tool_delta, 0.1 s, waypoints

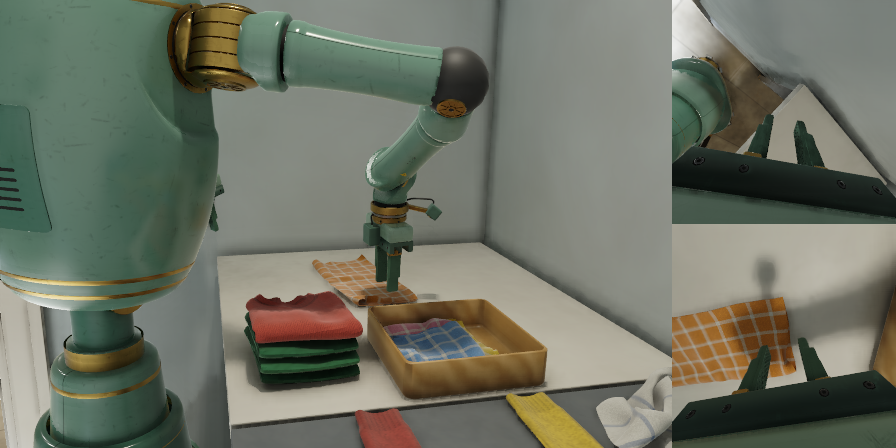R 98 375 1096, 0 100 6, 35 6 -93, 39. L -288 335 1318, 14 95 27, 69 -29 66, 30. Base. Camera 1222, 0 24 97, 100 -1 0

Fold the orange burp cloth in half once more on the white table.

R501501526499500499500 L500500500499500500500 B500500500
